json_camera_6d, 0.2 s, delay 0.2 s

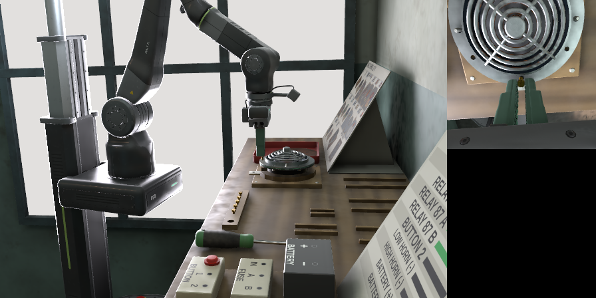R 96 5 1285, 4 97 23, -16 23 -96, 8. Base. Camera 378, -4 -97 -23
{"arm": {"position": [0.096, 0.005, 1.285], "rotation": [0.987, -0.001, -0.161, -0.156, 0.234, -0.960], "gripper": 0.008}, "base": [0.000, 0.000, 0.000]}

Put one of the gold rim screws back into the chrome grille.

{"arm": {"position": [0.097, 0.008, 1.285], "rotation": [0.987, 0.000, -0.161, -0.156, 0.235, -0.959], "gripper": 0.000}, "base": [0.000, 0.000, 0.000]}
